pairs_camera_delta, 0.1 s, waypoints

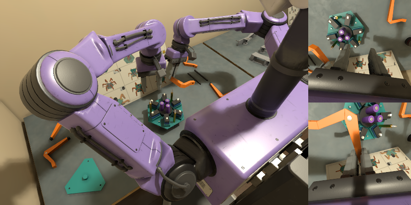R 71 -120 849, -24 80 55, -73 22 -64, 12. L -10 -61 715, 1 65 76, -98 14 -11, 44. Base. Camera 745, -2 -64 -77

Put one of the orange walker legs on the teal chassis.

R: position x=-3 y=-7 z=-21 rotation rx=-23.4 ry=+8.3 rz=+22.3 grip=-6 | L: position x=+90 y=-50 z=-15 rotation rx=+0.1 ry=-14.4 rz=-17.4 | base forward=+0 left=+0 turn_left=+0.0
